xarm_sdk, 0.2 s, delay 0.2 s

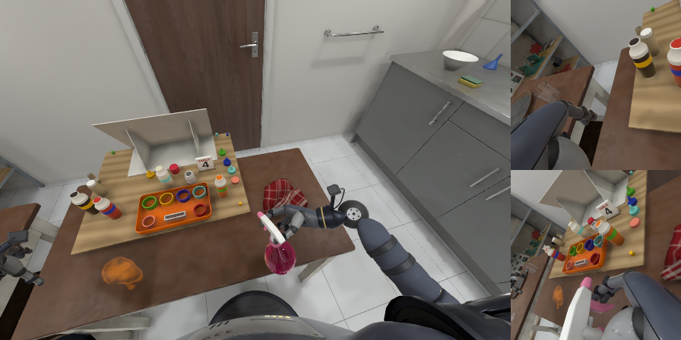R 324 -68 186, -47 86 -20, 84 37 -39, 57, tips 14 11 124, 24 79 125, 7 88 125, -10 43 56, -22 42 51. L 298 584 151, 0 0 -100, -66 -75 0, 96, tips 15 12 123, 24 -104 125, 6 -106 125, -10 -40 66, -22 -39 59. Base. Camera 127 -7 701, 63 -6 -77, -9 -100 0
right.set_servo_cartesian([323.9, -68.5, 186.5, -116.6, -63.9, 52.8])
right.set_gripper_position(505)
right.move_thumb(14.2, 11.3, 124.1)
right.move_index(23.9, 78.6, 125.1)
right.move_middle(6.8, 88.0, 124.7)
right.move_ring(-9.9, 43.2, 56.1)
right.move_little(-21.7, 41.6, 50.9)
left.set_servo_cartesian([297.7, 584.1, 151.2, 180.0, -0.1, -41.2])
left.set_gripper_position(850)
left.move_thumb(14.9, 12.4, 122.9)
left.move_index(23.5, -104.0, 124.9)
left.move_middle(6.2, -106.2, 125.1)
left.move_ring(-9.7, -40.4, 65.9)
left.move_little(-21.7, -38.9, 59.1)
base.move(0.0, 0.0, 0.0)

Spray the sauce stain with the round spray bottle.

right.set_servo_cartesian([293.3, 15.6, 184.2, -110.8, -55.7, 57.6])
right.set_gripper_position(373)
right.move_thumb(16.8, 20.3, 123.5)
right.move_index(23.3, 71.8, 124.3)
right.move_middle(6.5, 86.1, 124.9)
right.move_ring(-10.1, 43.1, 55.9)
right.move_little(-21.3, 41.6, 50.9)
left.set_servo_cartesian([297.6, 584.2, 151.0, 179.9, -0.1, -41.2])
left.move_thumb(15.0, 12.6, 123.3)
left.move_index(23.6, -105.7, 124.3)
left.move_middle(6.2, -106.5, 125.1)
left.move_ring(-9.7, -40.5, 65.6)
left.move_little(-21.5, -39.1, 58.9)
